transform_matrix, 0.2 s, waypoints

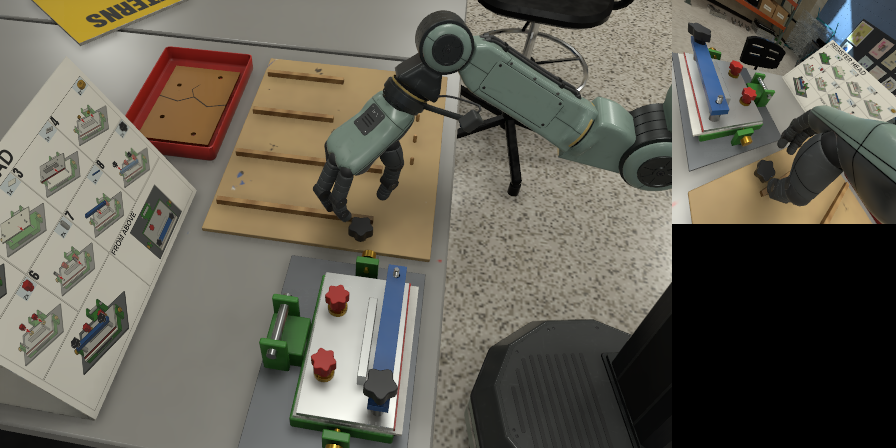R 603 -37 1007, 0 0 -100, 91 41 0, 52, tips 19 20 148, 31 91 150, 8 92 150, -13 49 79. Base. Camera 669 587 1705, -2 -64 -77, -100 4 0
matrix: -0.410 0.912 0.002 0.603 0.912 0.410 0.004 -0.037 0.002 0.003 -1.000 1.007; gripper: 0.052; thumb: 0.019 0.020 0.148; index: 0.031 0.091 0.150; middle: 0.008 0.092 0.150; ring: -0.013 0.049 0.079
base: 0.000 0.000 0.000

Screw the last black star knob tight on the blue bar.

matrix: -0.409 0.912 0.002 0.603 0.912 0.409 0.003 -0.034 0.002 0.003 -1.000 0.987; thumb: 0.018 0.020 0.148; middle: 0.008 0.093 0.149
base: 0.000 0.000 -0.001
